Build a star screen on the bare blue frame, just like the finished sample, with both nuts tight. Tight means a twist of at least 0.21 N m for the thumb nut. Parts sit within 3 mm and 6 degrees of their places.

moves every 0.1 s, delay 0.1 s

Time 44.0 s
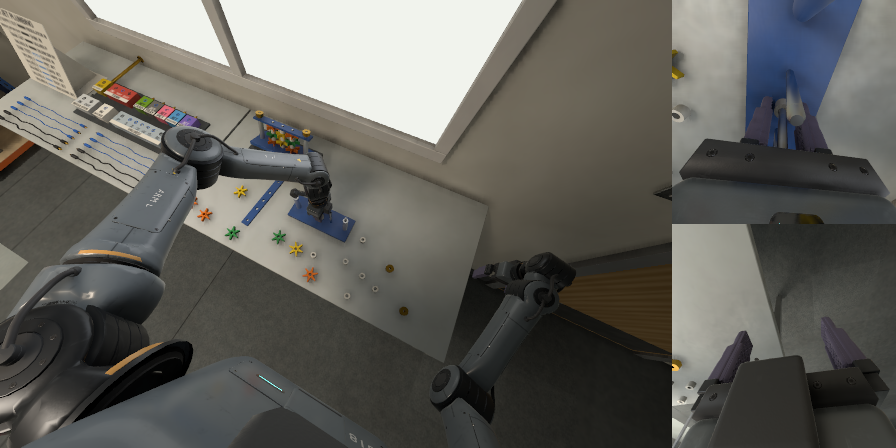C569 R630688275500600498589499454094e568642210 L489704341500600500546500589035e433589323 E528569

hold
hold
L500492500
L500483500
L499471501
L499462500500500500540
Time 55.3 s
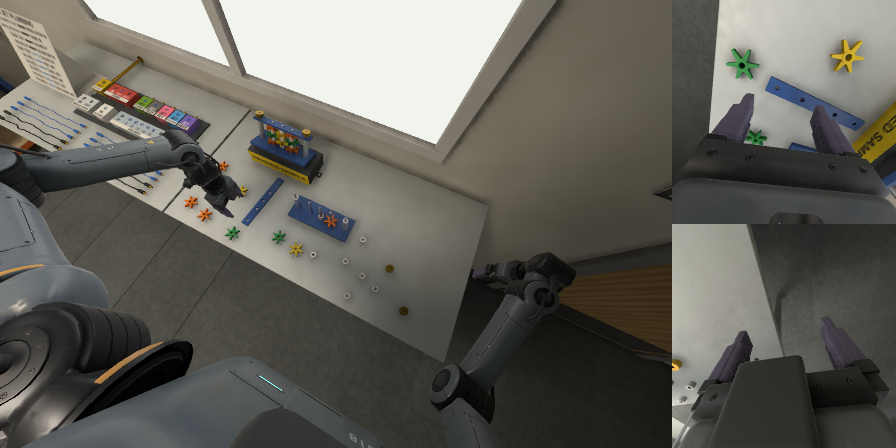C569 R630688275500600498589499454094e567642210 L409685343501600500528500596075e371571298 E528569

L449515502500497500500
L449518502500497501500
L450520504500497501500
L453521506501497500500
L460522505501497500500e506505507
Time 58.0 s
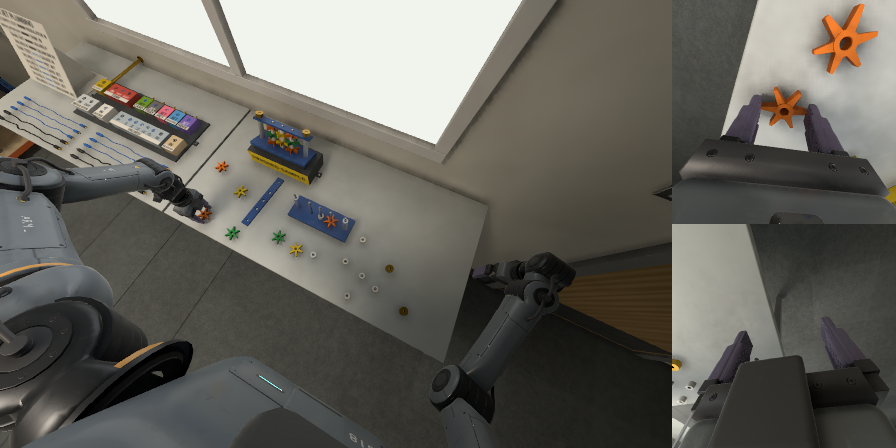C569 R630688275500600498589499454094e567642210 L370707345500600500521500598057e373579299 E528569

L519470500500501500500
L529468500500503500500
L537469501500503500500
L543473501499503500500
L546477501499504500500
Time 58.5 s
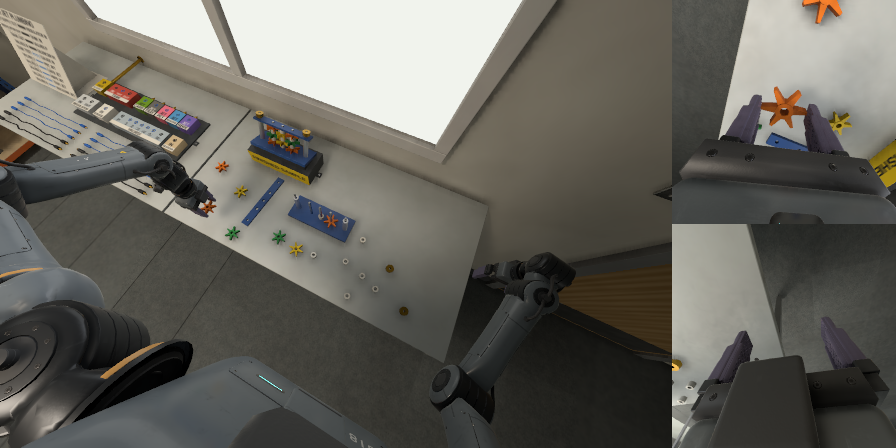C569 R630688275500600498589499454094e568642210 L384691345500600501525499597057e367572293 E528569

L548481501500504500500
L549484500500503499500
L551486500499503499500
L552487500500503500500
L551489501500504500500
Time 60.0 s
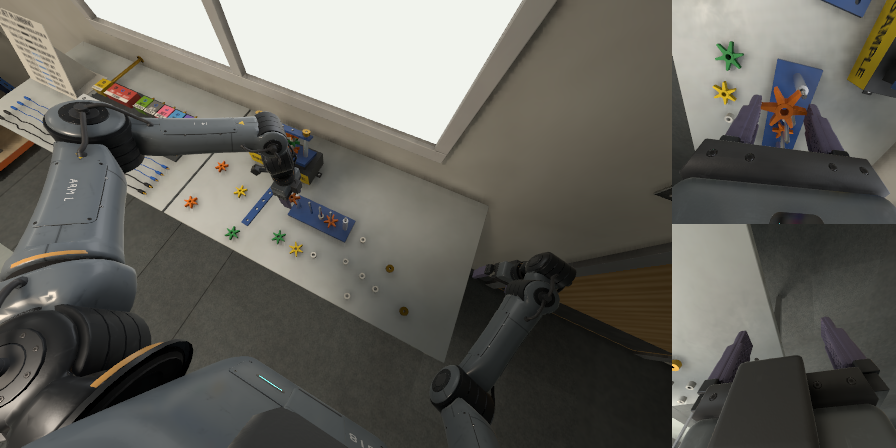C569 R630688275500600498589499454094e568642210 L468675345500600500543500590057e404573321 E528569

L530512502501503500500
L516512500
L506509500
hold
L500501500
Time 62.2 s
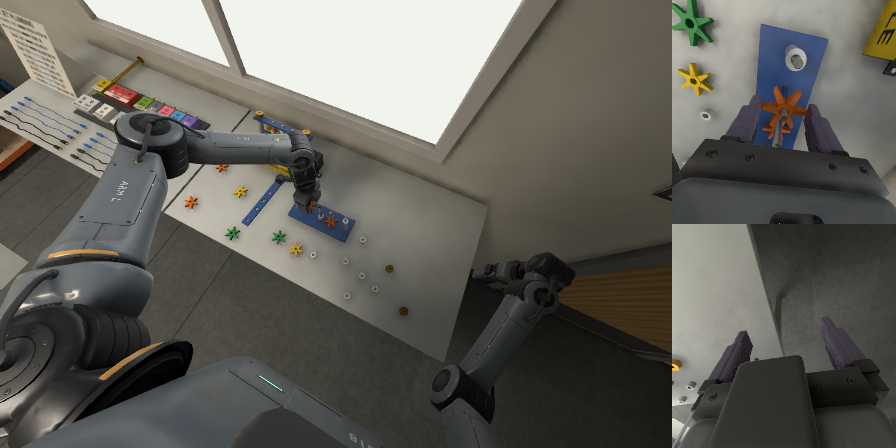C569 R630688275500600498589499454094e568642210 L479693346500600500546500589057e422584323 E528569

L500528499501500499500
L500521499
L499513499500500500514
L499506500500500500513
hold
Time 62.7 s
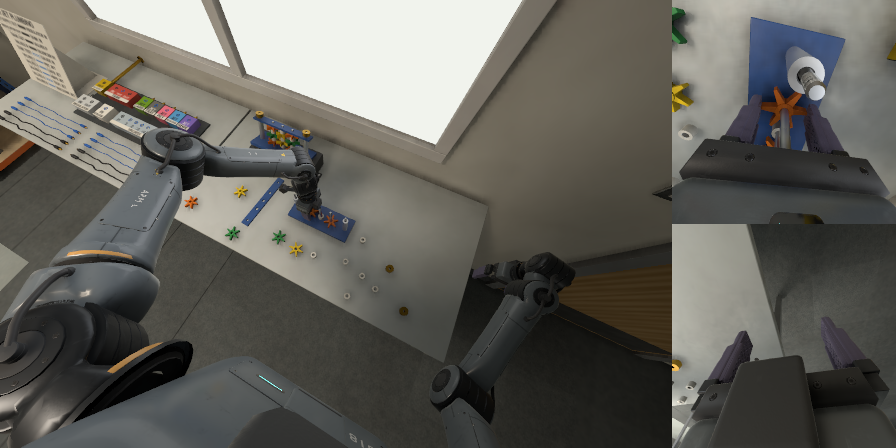C569 R630688275500600498589499454094e567642210 L479704346501600500546499589057e425590322 E528569

hold
hold
hold
hold
hold
L501492500e501491503
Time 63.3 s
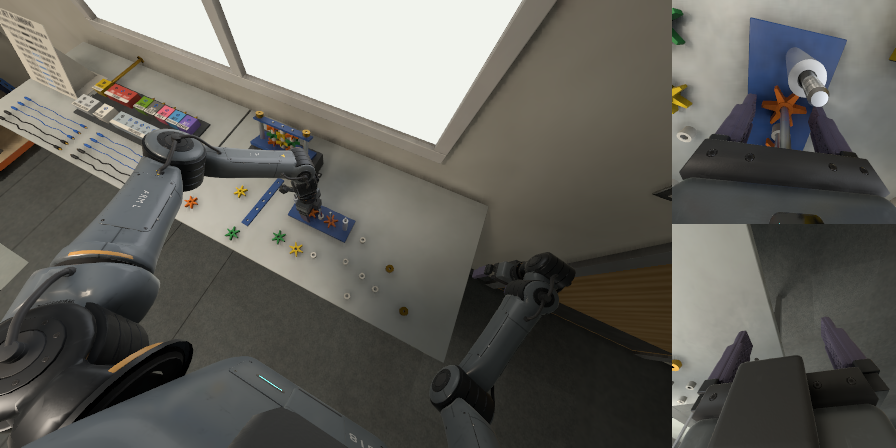C569 R630688275500600498589499454094e567642210 L479704346501600501546499589070e424590322 E528569

L502483499e498487504
L504470499500499501500
L507461495
L516457491500497500500
L524459486499496500469
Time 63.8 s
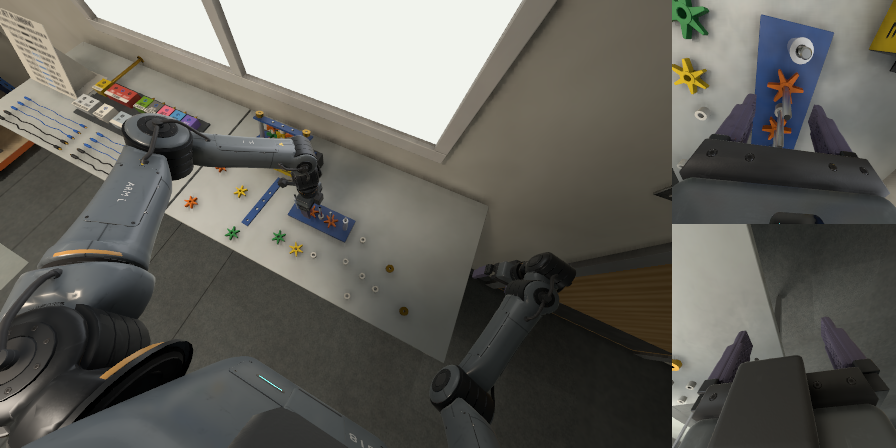C569 R630688275500600498589499454094e567642210 L482690344500600501545499589070e422583324 E528569

L533466482499495500500
L540474479500495500500
L543483476500495500500e535495503
L545491474499496500500
L546500474499496500500
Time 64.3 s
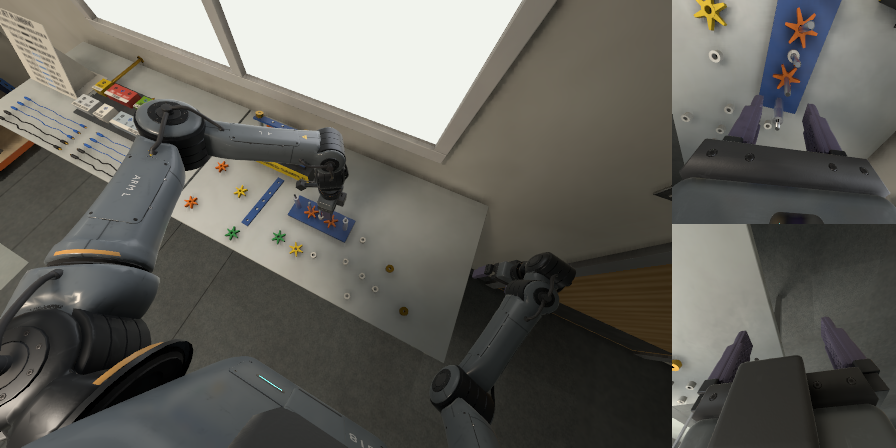C569 R630688275500600498589499454094e568642210 L502675333500600500536499593046e433577326 E528569

L547507474500495500500
L544518476500495500500
L538529479500495500500
L528539484500496500500
L519545489500496500500
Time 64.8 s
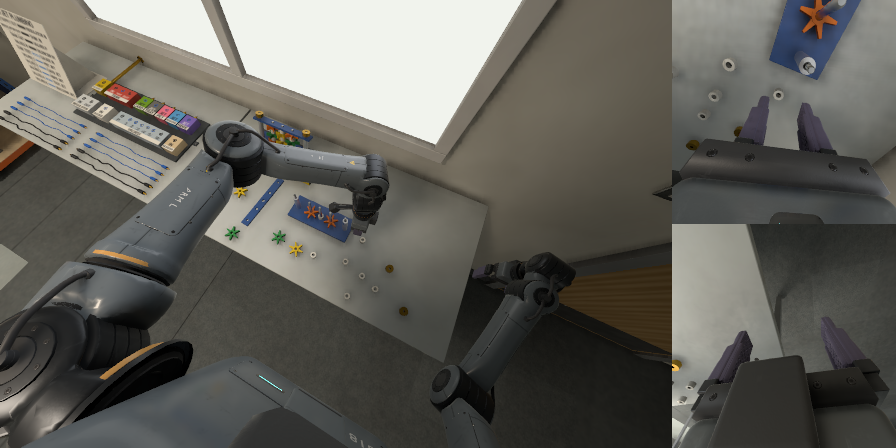C569 R630688275500600498589499454094e567642210 L525684320500600500528500596039e456584321 E528569

L510544494501496500500e518524485
L504538497501497499500e512518489
L501525499500498499500
L499513501
L500505501
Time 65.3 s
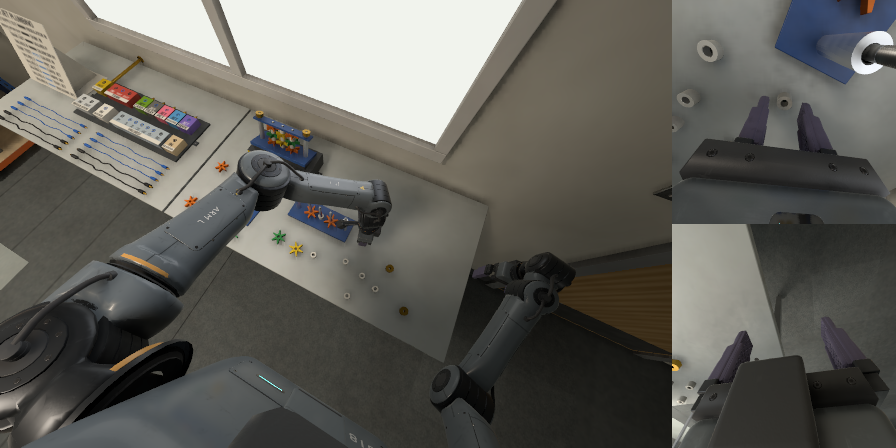C569 R630688275500600498589499454094e568642210 L529703317500600500522500598039e466596314 E528569

hold
hold
L500500500
L500501500
L500506499
L501512499501500500488
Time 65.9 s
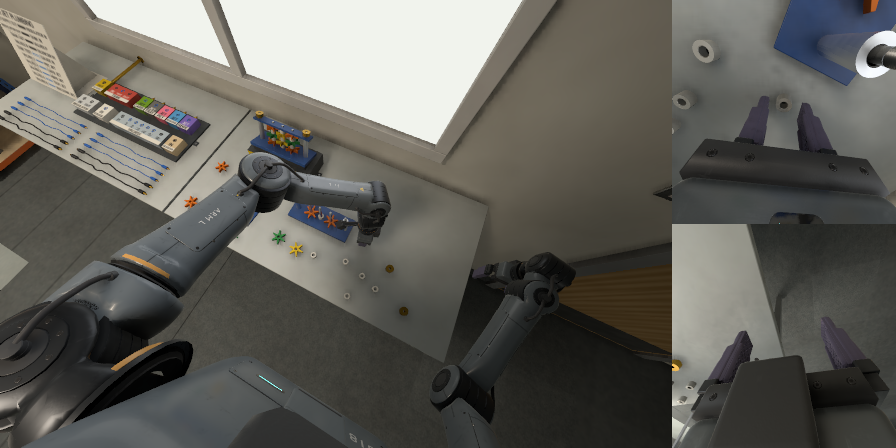C569 R630688275500600498589499454094e568642210 L529705317500600500522500598039e466597313 E528569

L501514499
L500512500
L500506501
hold
hold
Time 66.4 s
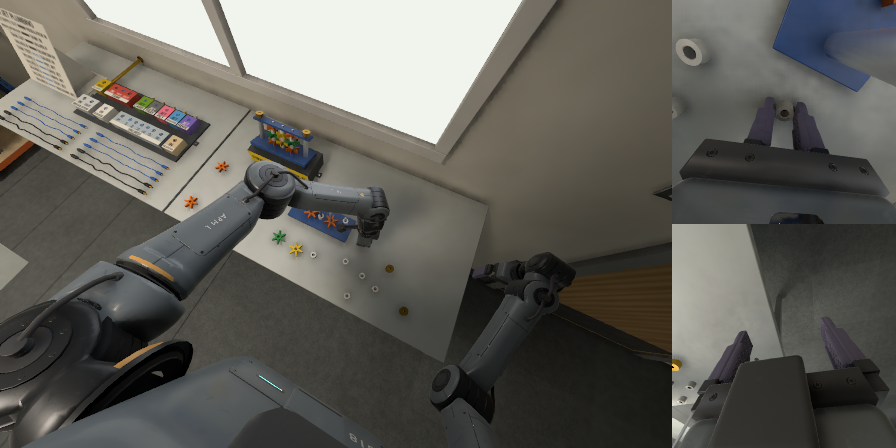C569 R630688275500600498589499454094e568642210 L529710317500600501522499598027e468600311 E528569

L500500500500500500490
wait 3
L500500500500500500496
hold
hold
L500494500
L500485499
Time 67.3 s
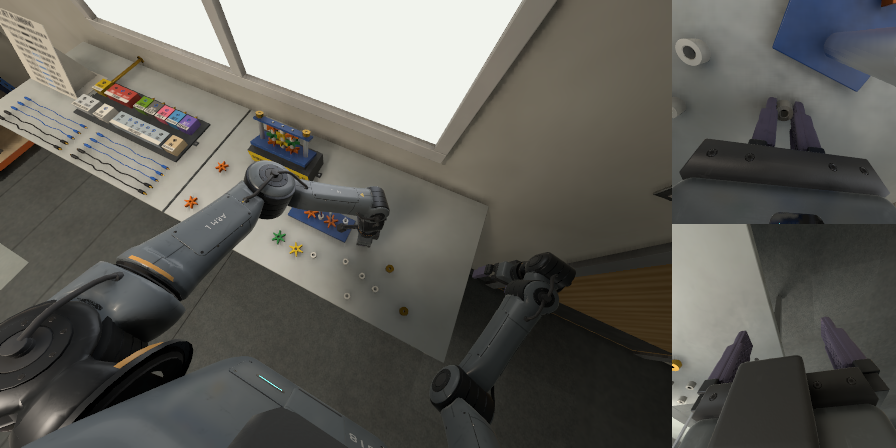C569 R630688275500600498589499454094e567642210 L529710317500600501522499597021e468600311 E528569

L498473501
L496463502
L494456504499503501500
L491453505499506501500
L485453508499507500500e480469516
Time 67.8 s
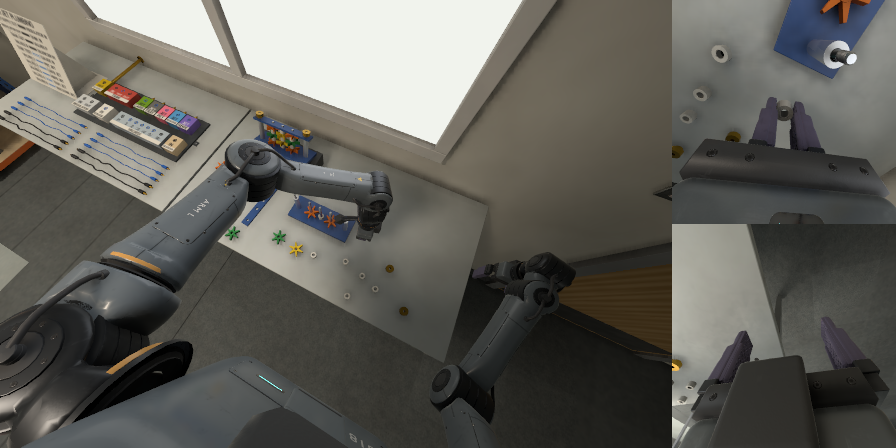C569 R630688275500600498589499454094e567642210 L527691318500600501525499597021e462592317 E528569

L478458511499507500500
L470470517500507501500
L465483521500507501500
L460495524499507500500
L459504525500507500500
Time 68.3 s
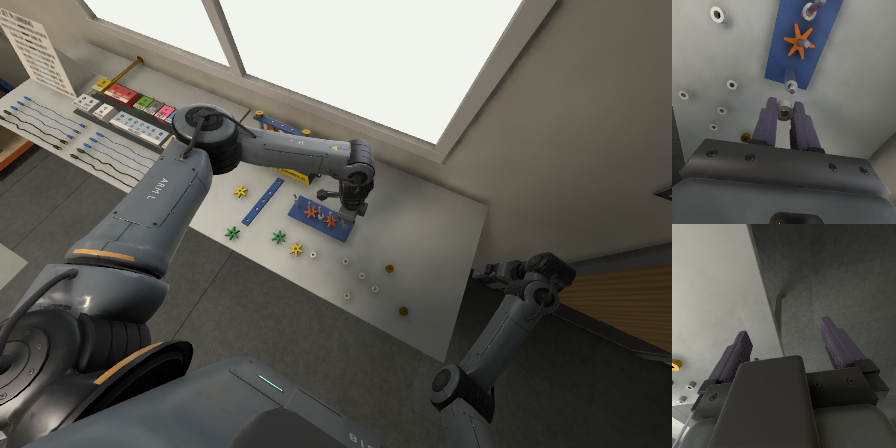C569 R630688275500600498589499454094e567642210 L513674327500600500538500592021e447579324 E528569

L465511521500506500500
L475515515500504500500
L487514508500503500500
L496509503
L500504501
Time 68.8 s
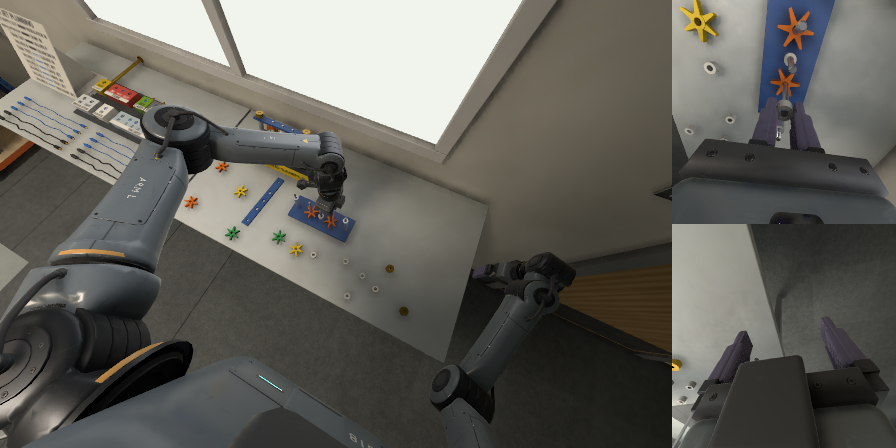C569 R630688275500600498589499454094e568642210 L499680335500600500546500589021e433579325 E528569

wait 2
L500500500
hold
L500501501
L500503501
L500504501
L500504500
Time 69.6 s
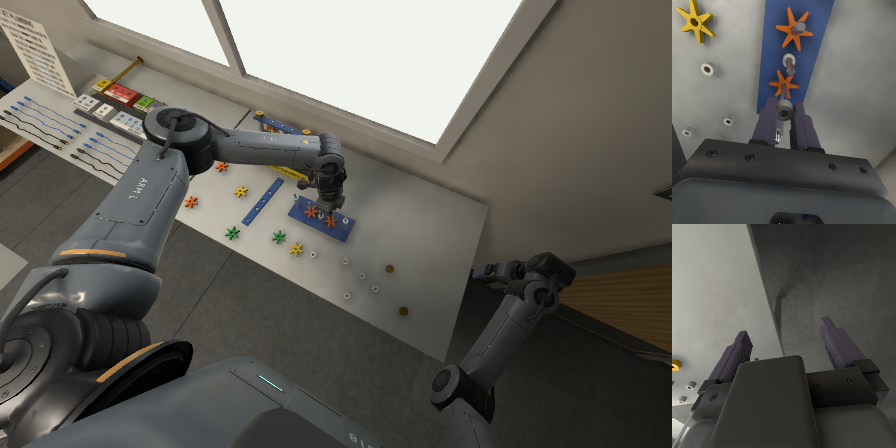C569 R630688275500600498589499454094e568642210 L499682336500600500546500589021e433580325 E528569

L500504500
L500504500
L501504500
hold
hold
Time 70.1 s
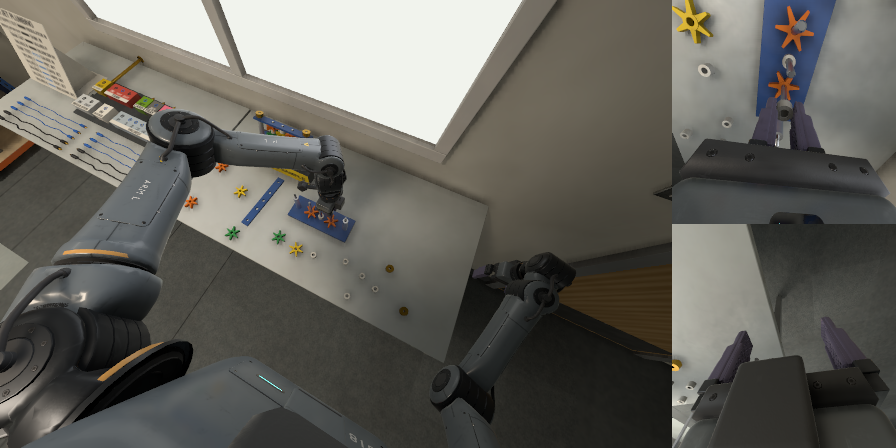C569 R630688275500600498589499454094e568642210 L499684336500600500546500589021e434581325 E528569

hold
L499507500e502500500
L499516500
L500523500
L500527500
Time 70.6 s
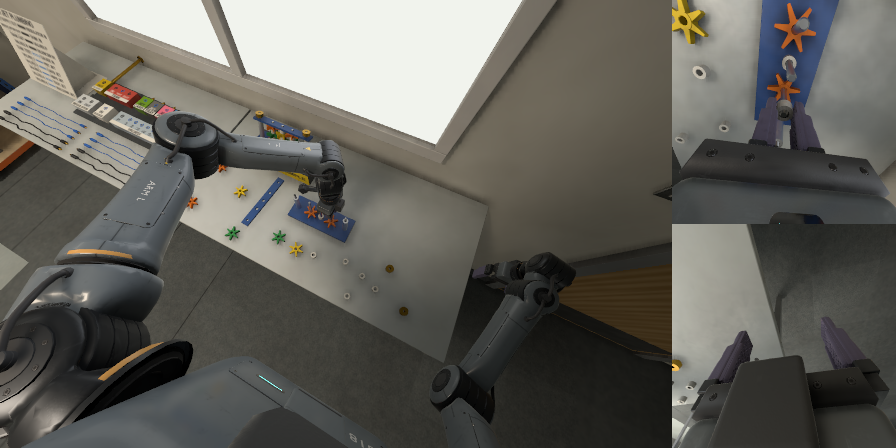C569 R630688275500600498589499454094e567642210 L499689336500600500546500589021e435582325 E528569

L500528499
L500525499
L500517500
L500510500500500500514
L500504500500500500513
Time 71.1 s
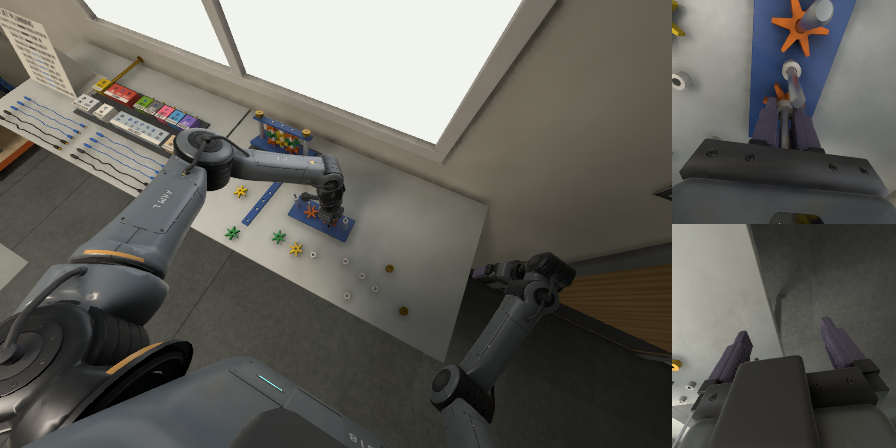C569 R630688275500600498589499454094e568642210 L499701336500600500546500589021e438590323 E528569

hold
hold
hold
hold
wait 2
L500493500
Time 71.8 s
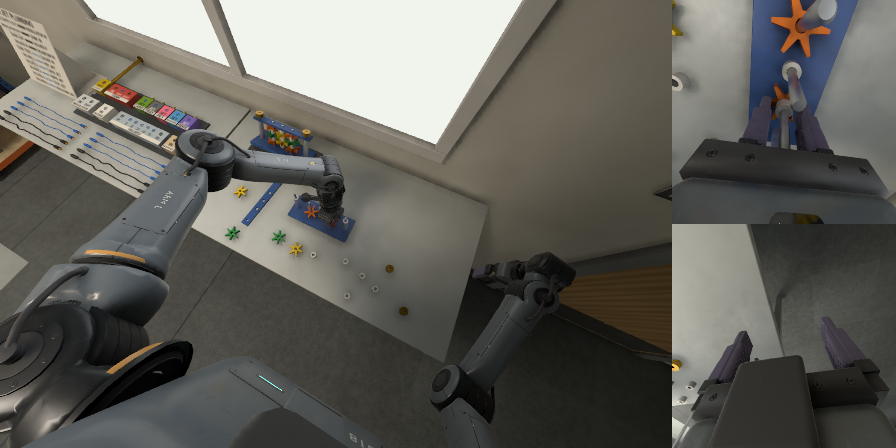C569 R630688275500600498589499454094e567642210 L499702336500600500546500589034e439591322 E528569

L500484499
L501472500
L501461501500500500505e491477506
L499454500e489473506
L498453497e489474505
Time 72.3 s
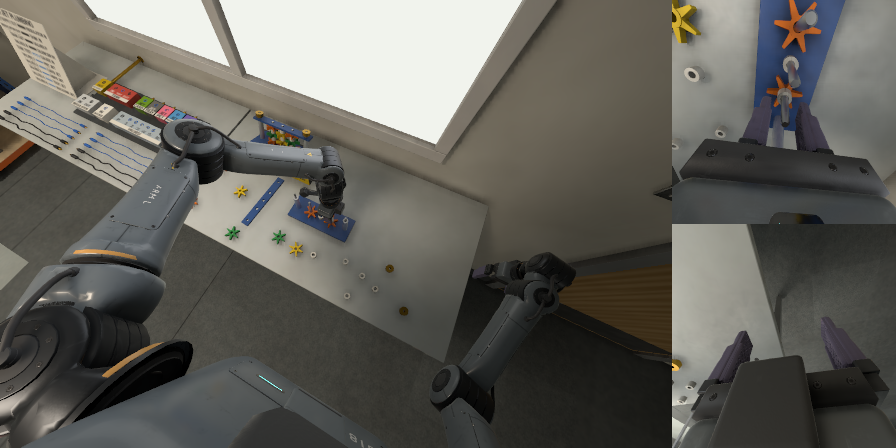C569 R630688275500600498589499454094e567642210 L499690336500600500546500589034e436584324 E528569

L493464488
L488480479
L485501471
L485519466
L484530465
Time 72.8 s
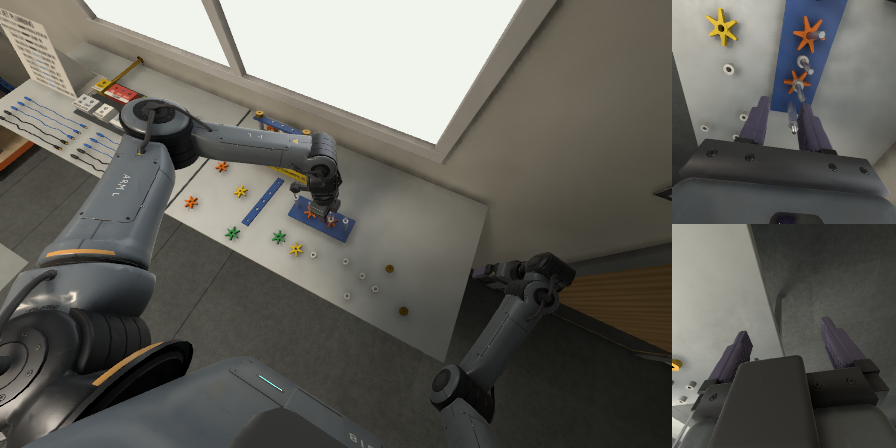C569 R630688275500600498589499454094e567642210 L493676325500600500546500589039e426579325 E528569

L484533466
L484536467
L485538469e495520494
L487536473e498519494
L491530480e499516495
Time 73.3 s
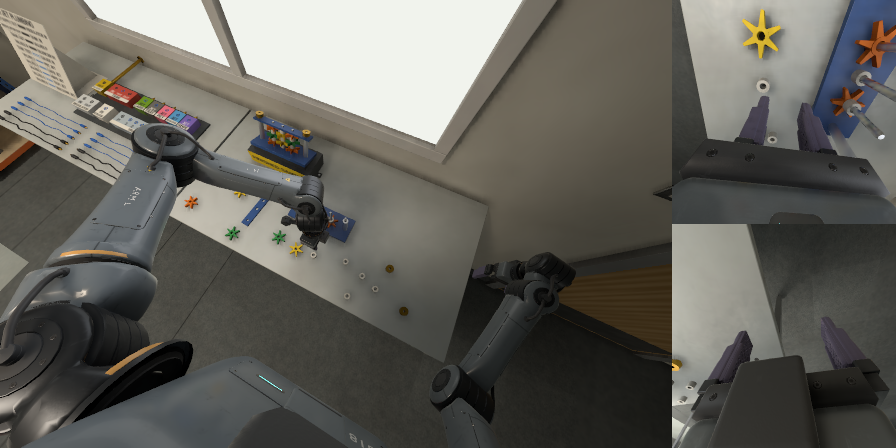C569 R630688275500600498589499454094e568642210 L485694309500600500546500589039e422588322 E528569

L494521488
L496512495
L499505499
hold
L500500500
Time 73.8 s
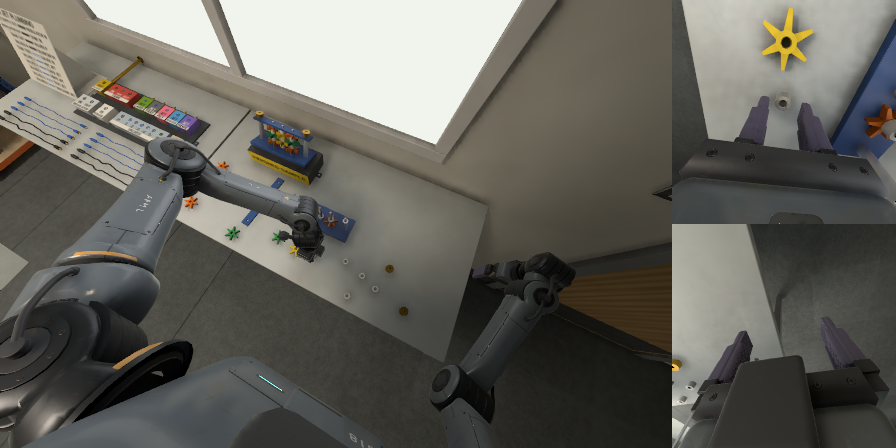C569 R630688275500600498589499454094e567642210 L482704303500600500546500589039e422594321 E528569

hold
L500501500
L499505499
L498510498500500500488
L498513498
L499512499
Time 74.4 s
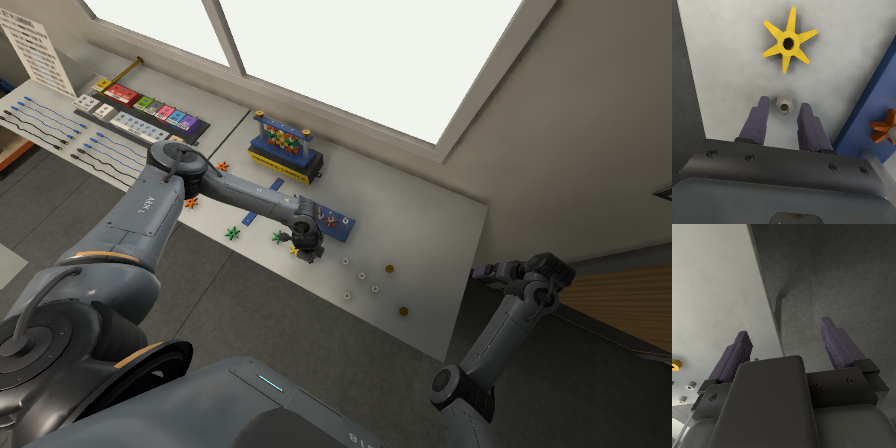C569 R630688275500600498589499454094e567642210 L482707302500600500546500589039e422595320 E528569

L500507500
hold
hold
L500500500500500500490
hold
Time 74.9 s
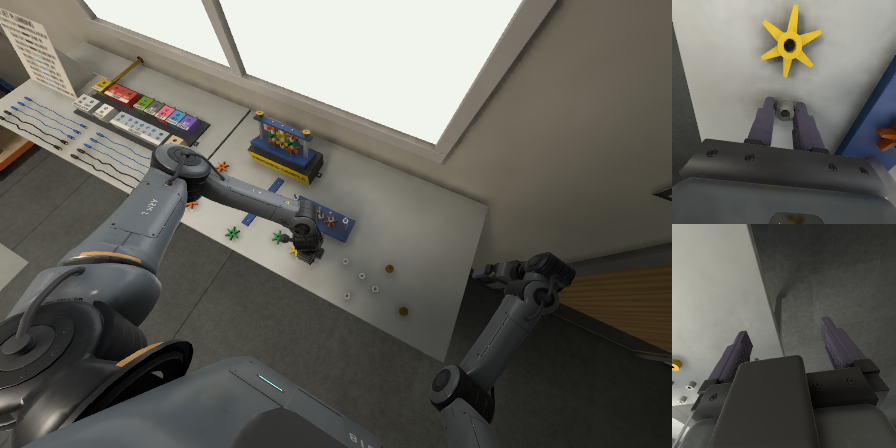C569 R630688275500600498589499454094e567642210 L482710302500600500546500589021e423597319 E528569

hold
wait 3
L501494500
L501485503
L500474512
L498466521
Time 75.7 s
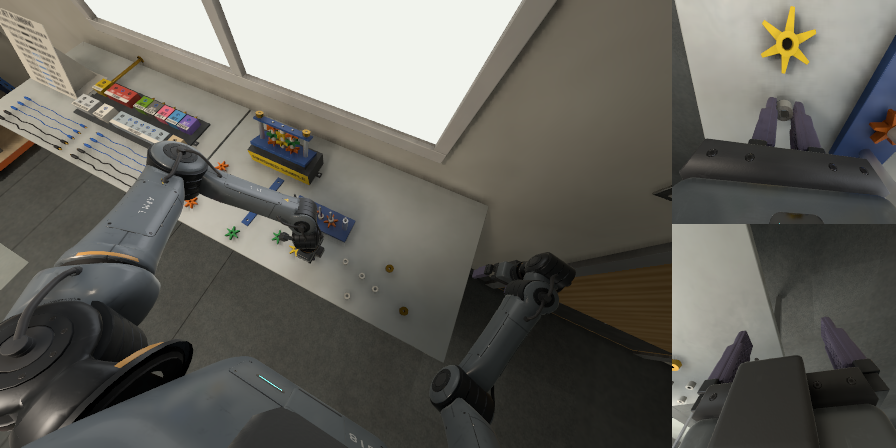C569 R630688275500600498589499454094e567642210 L482705303500600500546500589021e422595320 E528569

L497465530500500500500
L497468537e491476505
L497470542e494475505
L497472545
L496474546
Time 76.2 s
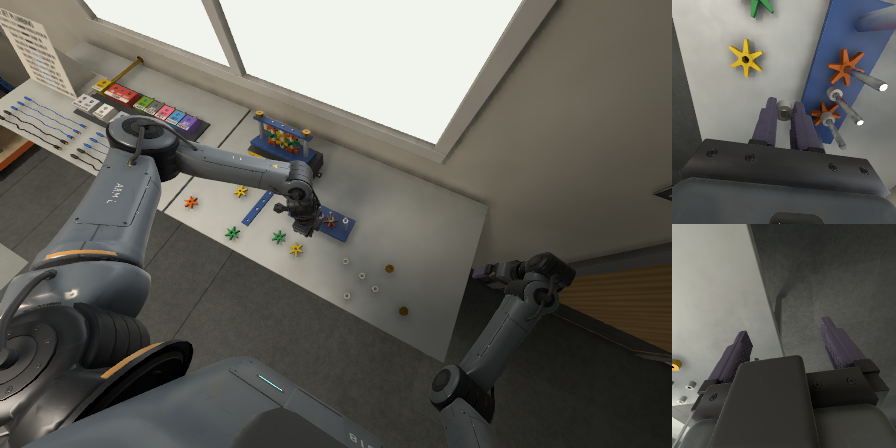C569 R630688275500600498589499454094e567642210 L480687322500600500546500589021e416583323 E528569

L497477546
L498485542
L499494535
L500502520
L500507509
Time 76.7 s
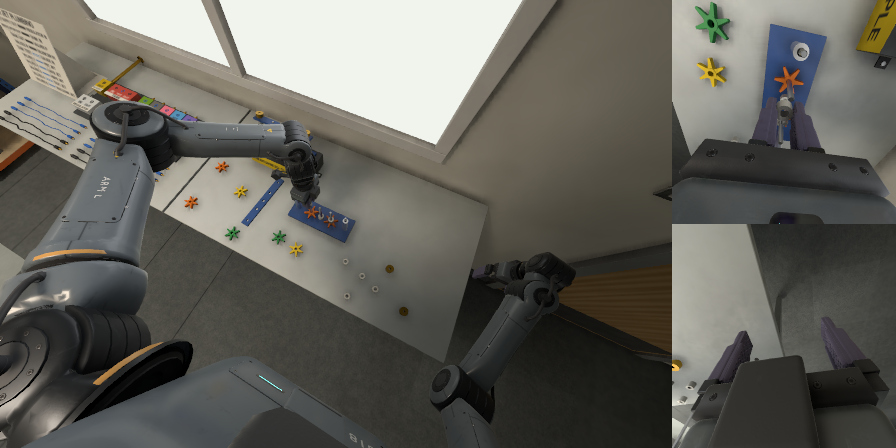C569 R630688275500600498589499454094e568642210 L479679344500600500546500589021e417576324 E528569

hold
hold
hold
hold
L500501501
L500502502
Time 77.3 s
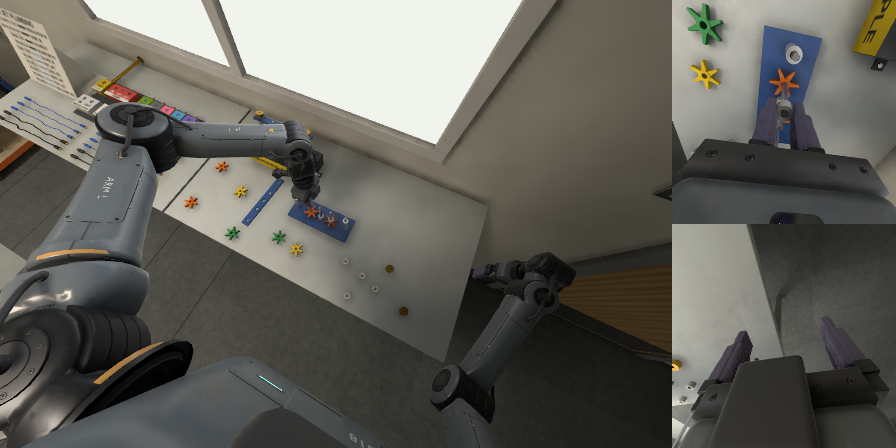C569 R630688275500600498589499454094e567642210 L479681346500600500546500589021e418577324 E528569

L500503501
L500504500
L500504500
L499504500
L499504500
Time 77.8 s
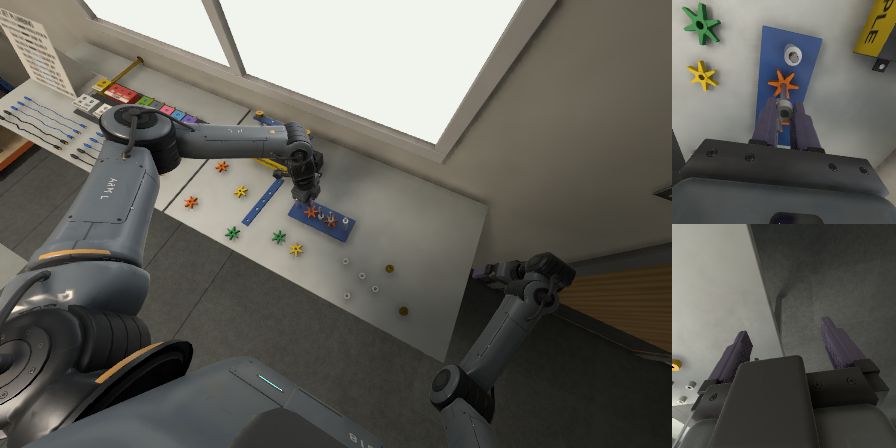C569 R630688275500600498589499454094e568642210 L479683346500600500546500589021e418578324 E528569

L499504500
L500503500
hold
hold
hold
L500508500
